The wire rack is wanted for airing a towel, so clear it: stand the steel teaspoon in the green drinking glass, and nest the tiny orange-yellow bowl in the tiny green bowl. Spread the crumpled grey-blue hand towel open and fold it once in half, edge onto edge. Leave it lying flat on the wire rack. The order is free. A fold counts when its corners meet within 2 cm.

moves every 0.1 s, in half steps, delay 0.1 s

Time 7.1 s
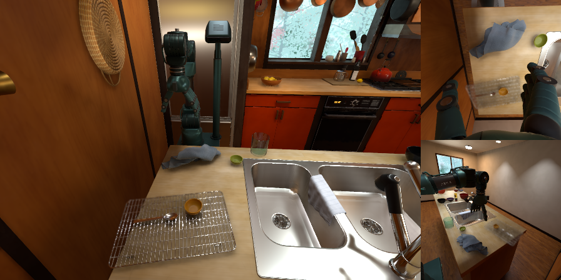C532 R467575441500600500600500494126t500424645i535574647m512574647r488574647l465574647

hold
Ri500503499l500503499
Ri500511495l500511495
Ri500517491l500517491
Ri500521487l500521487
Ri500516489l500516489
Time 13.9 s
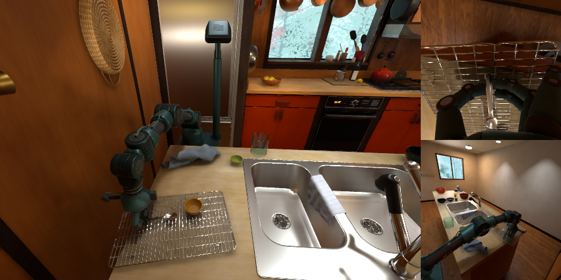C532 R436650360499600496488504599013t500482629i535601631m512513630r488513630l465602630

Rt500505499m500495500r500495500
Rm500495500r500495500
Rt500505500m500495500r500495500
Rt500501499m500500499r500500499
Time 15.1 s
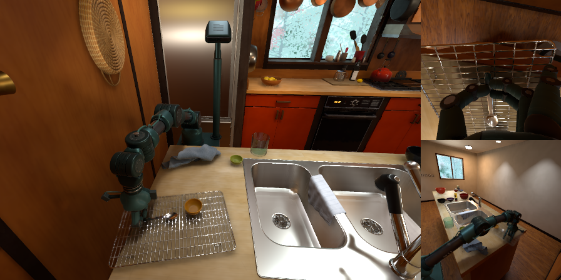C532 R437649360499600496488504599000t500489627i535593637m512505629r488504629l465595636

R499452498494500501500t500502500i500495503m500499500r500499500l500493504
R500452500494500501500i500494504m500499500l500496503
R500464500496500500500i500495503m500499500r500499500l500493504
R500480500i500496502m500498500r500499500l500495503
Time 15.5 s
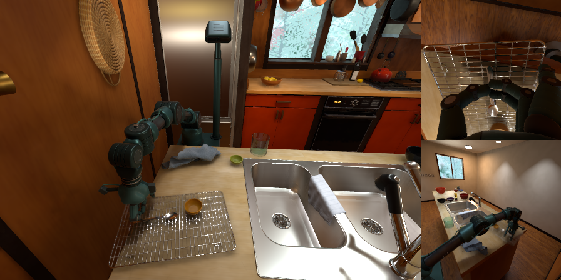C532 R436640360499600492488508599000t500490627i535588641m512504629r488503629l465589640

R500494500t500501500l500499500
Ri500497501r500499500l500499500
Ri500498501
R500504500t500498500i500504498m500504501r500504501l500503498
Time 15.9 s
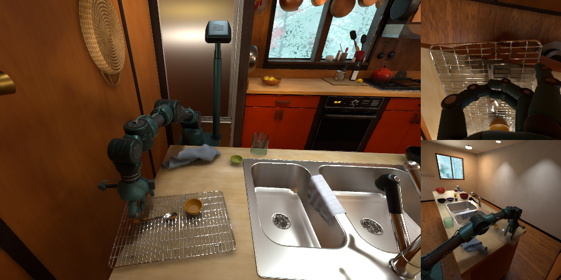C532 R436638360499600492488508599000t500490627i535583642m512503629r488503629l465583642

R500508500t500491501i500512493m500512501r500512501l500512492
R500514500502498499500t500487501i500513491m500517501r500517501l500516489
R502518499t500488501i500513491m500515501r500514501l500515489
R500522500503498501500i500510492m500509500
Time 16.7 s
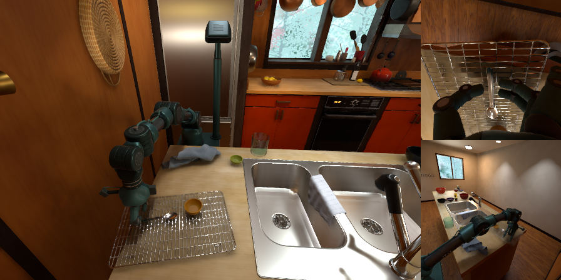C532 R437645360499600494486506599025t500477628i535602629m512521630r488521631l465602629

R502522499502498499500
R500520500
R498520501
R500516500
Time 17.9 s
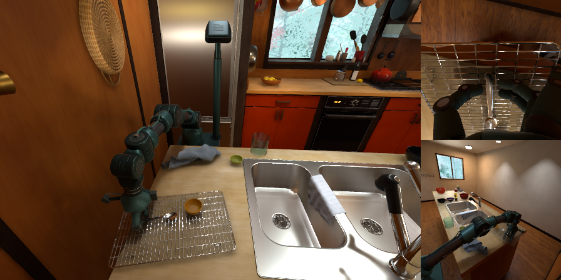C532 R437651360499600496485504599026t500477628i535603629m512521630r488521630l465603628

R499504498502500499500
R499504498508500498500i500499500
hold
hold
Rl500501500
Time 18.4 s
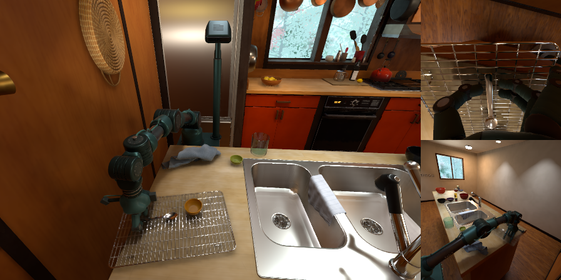C532 R437651360500600500485500599026t500477628i535601629m512521630r488521630l465602630

Ri500500501
Rt500502500i500501500m500499500r500499500
Rt500505500m500496500r500495500
hold
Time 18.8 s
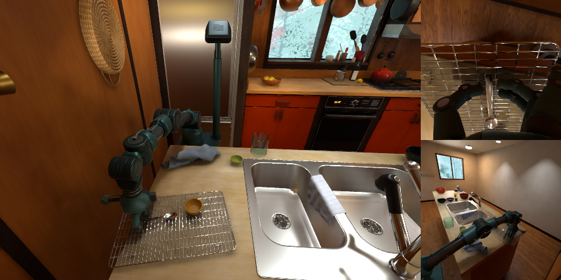C532 R437651360500600499485501599025t500477628i535603629m512520630r488521630l465602630

Rm500496500
Rt500503500m500496500r500496500
Rt500503500m500496500r500496500
Rt500503500m500496500r500496500
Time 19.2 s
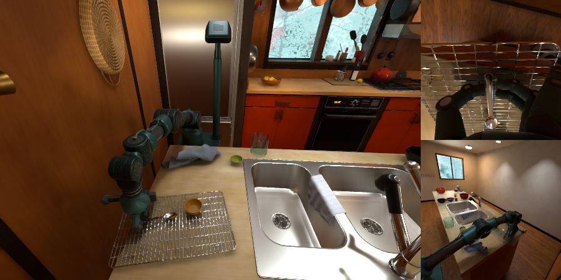C532 R437651360500600499485501599016t500481628i535603629m512516630r488515630l465602630

Rt500503500m500496500r500496500
Rt500504500m500496500r500496500
Rt500504500m500496500r500496500
Rt500504500m500496500r500496500
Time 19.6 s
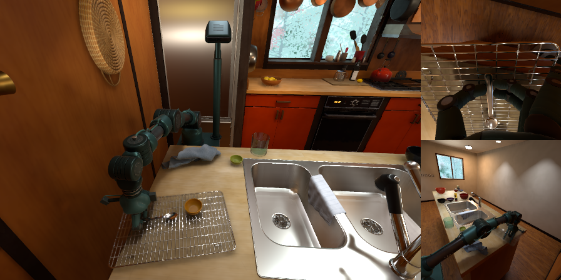C532 R437651360500600499485501599008t500484628i535603629m512511630r488510630l465602630

Rt500504500m500496500r500496500
Rt500499500m500496500r500501500
Rt500500499m500500499r500499500
Rt500502499i500498502m500499499r500498499l500499500
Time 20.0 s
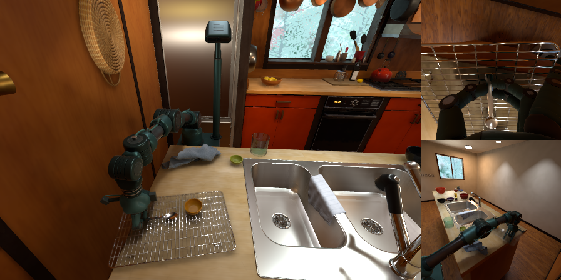C532 R437651360500600499485501599005t500486628i535603629m512508630r488509630l465601630

Rt500503498i500494505m500499499l500496503
Ri500492506m500498499l500494505
Rt500503499i500493506r500498499l500494505
Ri500494505r500498499l500494505
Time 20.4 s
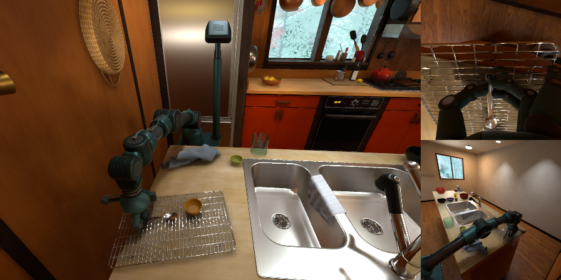C532 R437651360500600500485500599004t500486628i535599633m512508630r488508630l465598633

Ri500494505l500494505
Rt500503499i500493505m500497499
hold
R500502496
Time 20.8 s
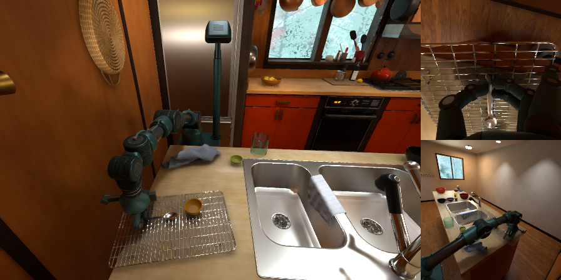C532 R437651360500600501485499599004t500486628i535597634m512508631r488508630l465597634

R500498496
R501492497494500501500i500493505m500497498l500494504
R501486497492500502500
R501480497492500502500i500493505
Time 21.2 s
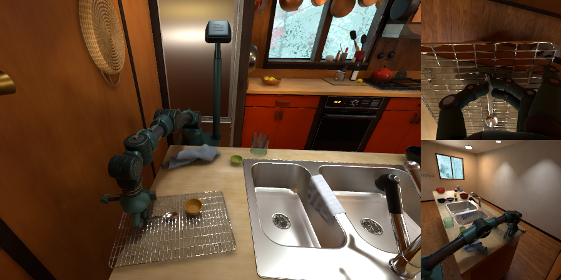C532 R437649360500600499485501599003t500487628i535592637m512508630r488508630l465593637

R499476498494500501500i500494504l500495503
R500464500494500501500l500494504
R500458500493500499500
R500462500l500496502
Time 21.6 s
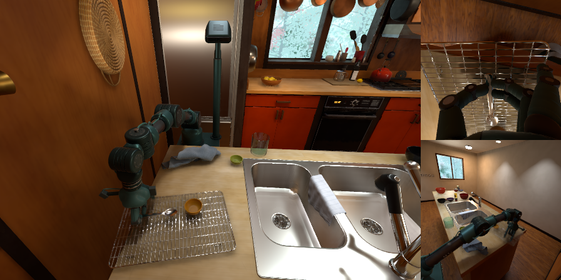C532 R437643360499600494485506599003t500487628i535587641m512508630r488508630l465587641

R498472501496500500500
R500486500
Ri500499500l500497501
hold
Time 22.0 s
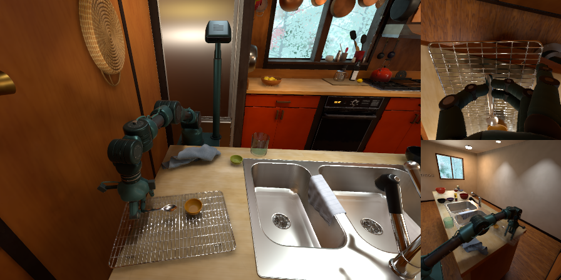C532 R437639360499600492485507599003t500487628i535586641m512508630r488508630l465584642

hold
R511496508500494500500i500497501
R525492519498484501500
R544484534494472501500
R560480549491462500500
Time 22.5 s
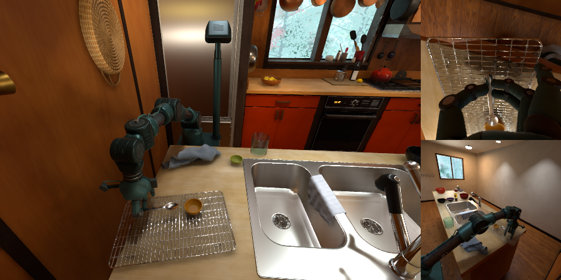C532 R440638362499600491477508597003t500487628i535583642m512508630r488508630l465581643

R577474565487450502500
R589472572487442502500
R592468577487438502500
R594470576487438500500
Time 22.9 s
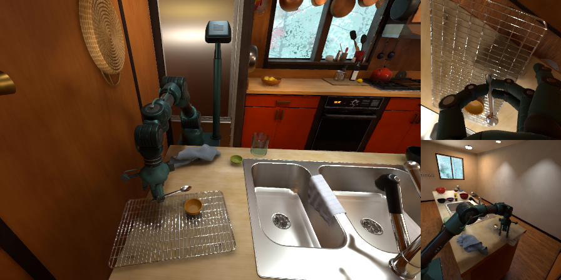C532 R457633376503598483443516581003t500487628i535582643m512508630r488508630l465581643

R592470577486440498500
R592470577486440498500
R593470575486440498500
R593470575486440498500
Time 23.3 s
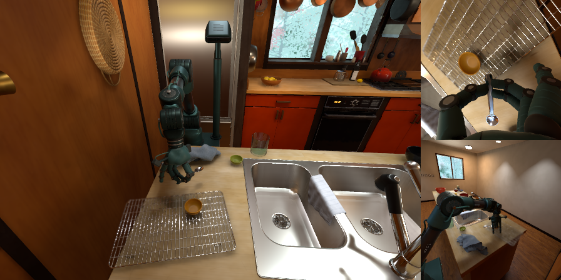C532 R476626392512596475414523546003t500487628i535582643m512508630r488508630l465582643

R594470576485440496500
R592470577484442495500
R592470577483442493500
R591470576483442493500
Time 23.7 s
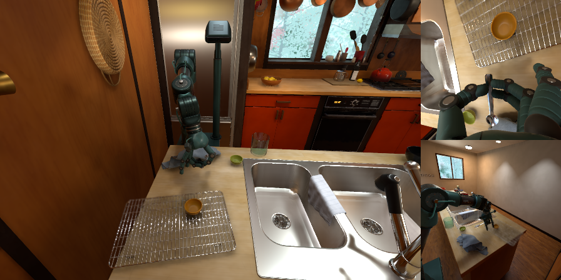C532 R496620407525593472404527504003t500487628i535582643m512508630r488508630l465582643

R593470575481442494500
R592472573481446494500
R590470574482446491500
R593470575481446489500
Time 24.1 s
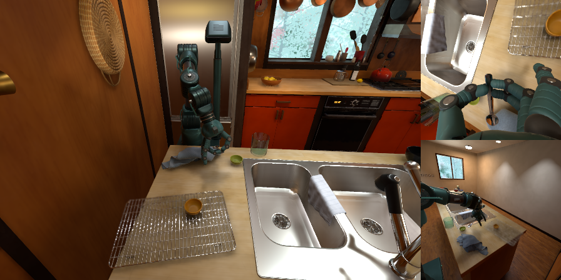C532 R515614423540587472412528462003t500487628i535582643m512508630r488508630l465582643

R593470575480446487500
R593470575479448486500
R593468575479448486500
R592468573481450485500
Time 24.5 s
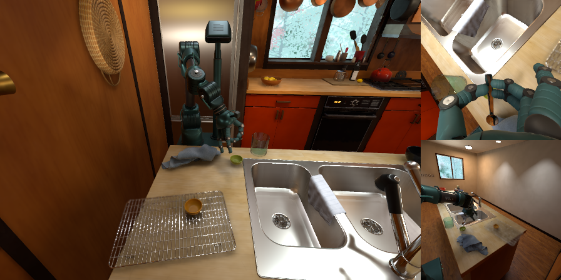C532 R535607439557579478436526428003t500487628i535582643m512508630r488508630l465582643

R589466572480452483500
R589464572480454481500
R590462569480456481500
R590464569481458480500
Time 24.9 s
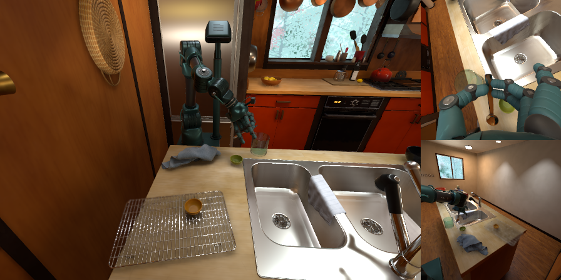C532 R554600455571570489467519407003t500487628i535582643m512508630r488508630l465582643

R590468569482460478500
R590476569481460476500
R583484564482464478500
R570490552486470480500
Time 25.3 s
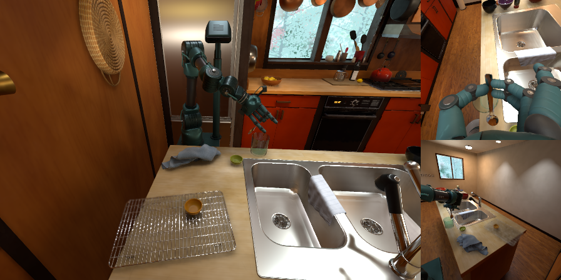C532 R573594470582557503498508400003t500487628i535582643m512508630r488508630l465582643

R552494537490480485500
R534498523493486490500
R515498513
hold
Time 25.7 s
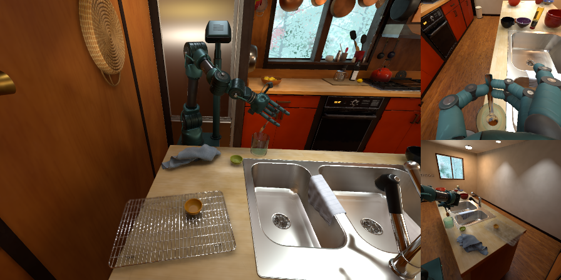C532 R583592478586550510512500401003t500487628i535582643m512508630r488508630l465582643

hold
hold
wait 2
R500512500
R498526501
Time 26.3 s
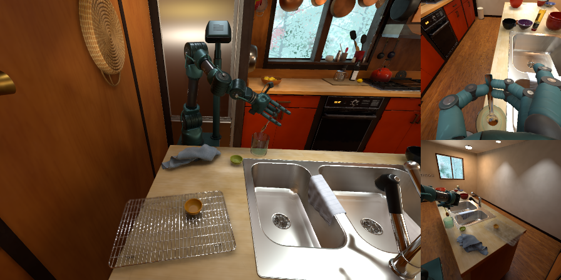C532 R583592478586550510512500401003t500487628i535582643m512508630r488508630l465582643

R496548500
R493564499
R491572500
R489572501
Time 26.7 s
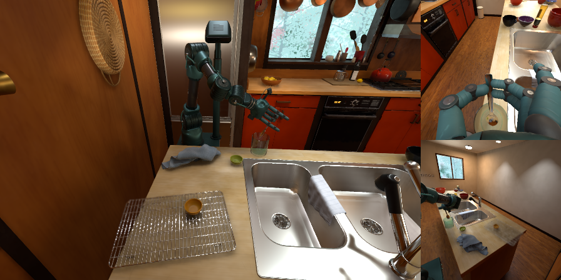C532 R582603477586550510512500401003t500487628i535582643m512508630r488508630l465582643

R491572500
R493566499
R495554498
R497538499
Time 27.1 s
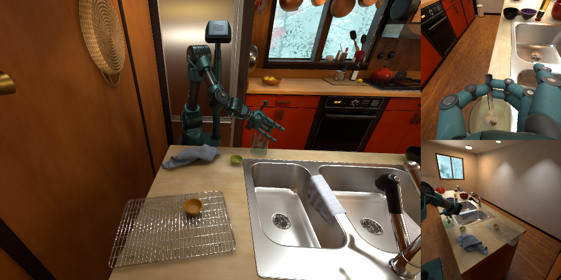C532 R581618477586550510512500401003t500487628i535582643m512508630r488508630l465582643

R498524501
R500514500
hold
R500502500
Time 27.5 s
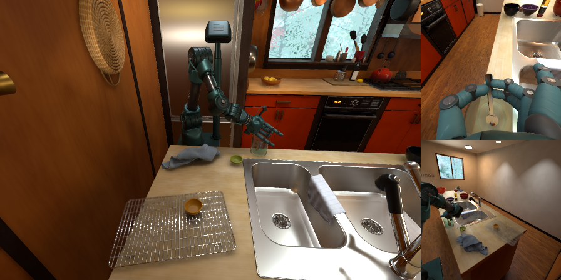C532 R580622477586550510512500401003t500487628i535582643m512508630r488508630l465582643

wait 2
Rt500502499m500499499r500499500
Rt500501500m500499500r500499500
Rt500499500m500501500r500501500
hold
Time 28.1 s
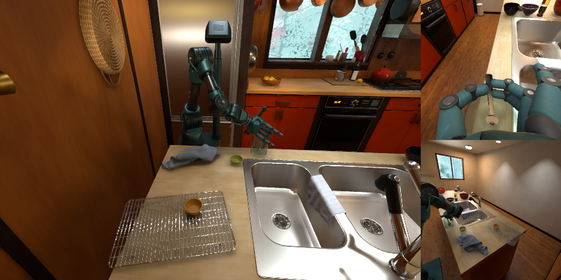C532 R580622477586550510512500401003t500487628i535582643m512508630r488508630l465582643

Rt500498500m500502500r500502500
Rt500498500m500502500r500502500
Rt500494500i500504498m500506500r500506500l500504498
Rt500492500i500511494m500510500r500509500l500511494
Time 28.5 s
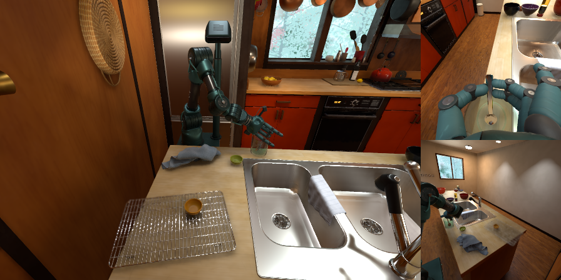C532 R580622477586550510512500401007t500485628i535583642m512510630r488510630l465582643

Ri500515491r500509500l500516490
Ri500514491l500515490
Ri500509493m500503500l500510492
Rt500499500i500505496l500506495
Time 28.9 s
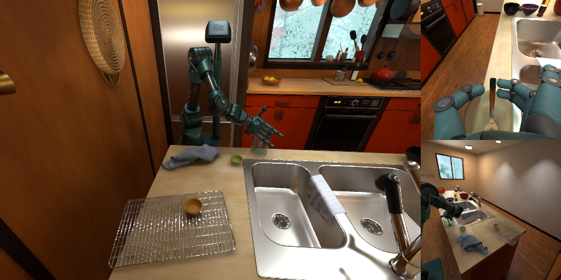C532 R580622477586550510512500401022t500479628i535599633m512519630r488519630l465598633

Ri500504497
hold
R497494499t500497500m500503500r500503500
R493482499t500494500m500506500r500506500
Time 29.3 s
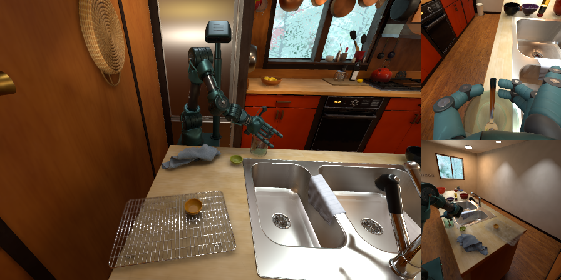C532 R580622477586550511512500401024t500478628i535601630m512520630r488520630l465602629

R486464498t500491500i500502498m500509500r500509500
R480444496t500488502m500511502r500511502
R479440497t500487507m500512507r500512507
R484454499t500488508m500510508r500510508
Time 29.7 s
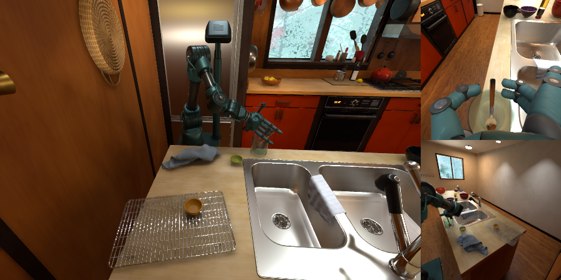C532 R577613477586550510512500401043t500470629i535601631m512530632r488530632l465602629

R490474498
R497488499
Rt500498502
hold
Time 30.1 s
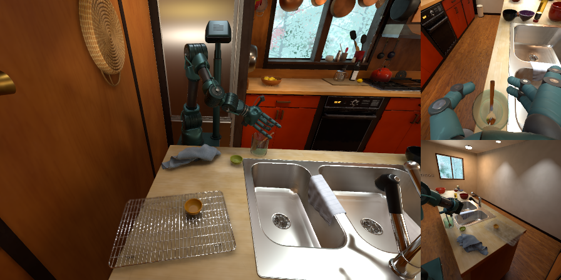C532 R575609477586550510512500401061t500460636i535601631m512538639r488538639l465602629

hold
Rt500499500m500501501r500501501
Rt500491505m500510505r500510505
Rt500477508m500519508r500519508
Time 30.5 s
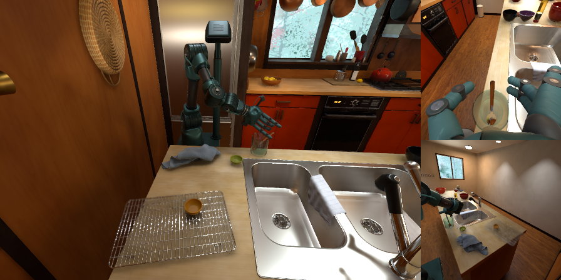C532 R575609477586550510512500401063t500458638i535601631m512539639r488539639l465602629

Rt500472507m500526507r500526507
Rt500476504m500522504r500522504
Rm500513501r500513501
Rm500508499r500508499
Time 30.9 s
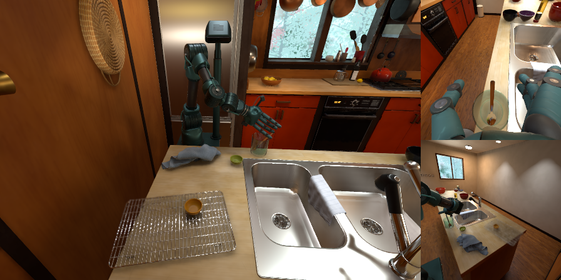C532 R575609477586550510512500401119t500431646i535601631m512568647r488568648l465602629

Rt500494499
hold
R496500496501502502500t500501499i500502498m500497500r500497500
R487498487500504504500t500507499m500493500r500493500
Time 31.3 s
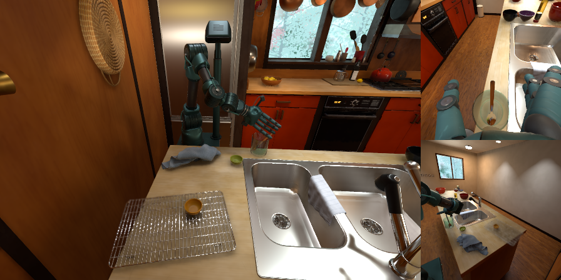C532 R575609477586550510512500401126t500424645i535601631m512573647r488573647l465602629

R474496470501506511500t500510499m500490500r500490500
R460496455502512517500t500509499i500502498m500489500r500490500
R444494436503518523500t500508499m500489499r500490499
R431494425504522527500t500508500m500490500r500489500
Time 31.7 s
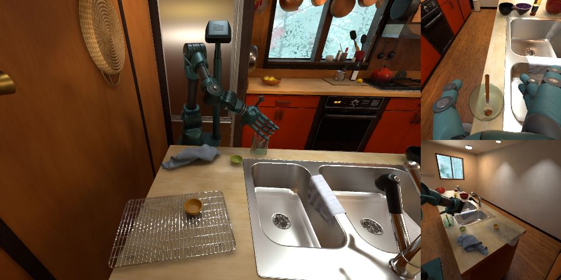C532 R569608469581558506505502400108t500435645i535600631m512561647r488561647l465602629

R426494414505524529500t500507500m500496500r500496500
R423496411506528530500t500507499m500496500r500496500
R423498413506530530500t500499500i500502498m500498500r500499500
R423498413507532528500t500500501i500500499m500494500r500495500l500497503
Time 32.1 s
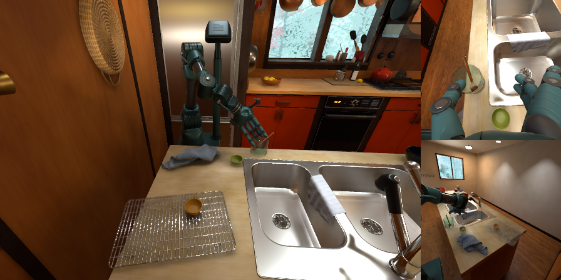C532 R553607452568573495486506401093t500442645i535600631m512553647r488554647l465602629

R424498410509534527500t500499500i500503498m500499500r500499500l500501500
R423498411509536527500t500504499
R423500411509538527500t500503499m500500501r500499500l500501499
R423500408510540524500t500506500i500498501m500497500r500496500l500498501
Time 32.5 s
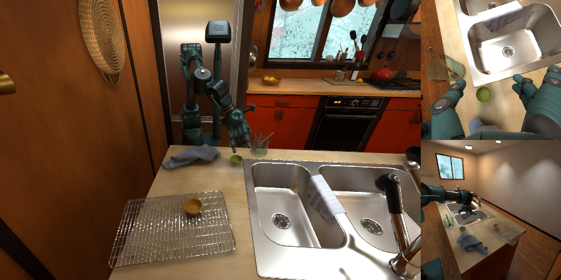C532 R536607433550585485461507408091t500442645i535601630m512551647r488552647l465602630

R424500410511540522500t500503500i500501499m500501500r500501500l500501499
R422500409511542522500t500503500i500501500m500499500r500499500
R423500408511544522500t500501500i500502498m500502500r500502500l500503498
R424502410512544519500l500504496
